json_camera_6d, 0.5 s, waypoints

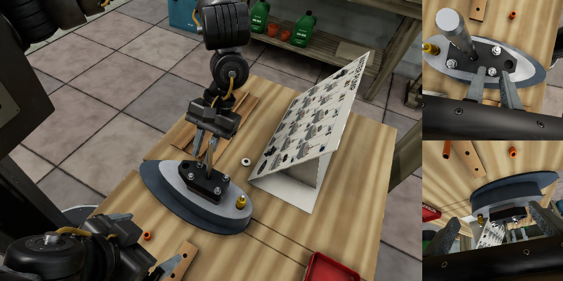R -110 175 465, 31 15 94, -80 -49 35, 110. L -21 32 623, -27 85 45, -86 -42 28, 23. Base. Camera 1468, 5 -63 -77
{"right": {"position": [-0.110, 0.175, 0.465], "rotation": [-0.514, 0.857, 0.029, -0.800, -0.491, 0.345], "gripper": 0.110}, "left": {"position": [-0.021, 0.032, 0.623], "rotation": [-0.424, 0.315, -0.849, -0.865, -0.420, 0.276], "gripper": 0.023}, "base": [0.000, 0.000, 0.000]}

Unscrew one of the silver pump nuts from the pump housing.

{"right": {"position": [-0.110, 0.175, 0.465], "rotation": [-0.514, 0.857, 0.029, -0.800, -0.492, 0.345], "gripper": 0.110}, "left": {"position": [-0.025, 0.041, 0.620], "rotation": [-0.422, 0.316, -0.850, -0.866, -0.418, 0.274], "gripper": 0.023}, "base": [0.000, 0.000, 0.000]}
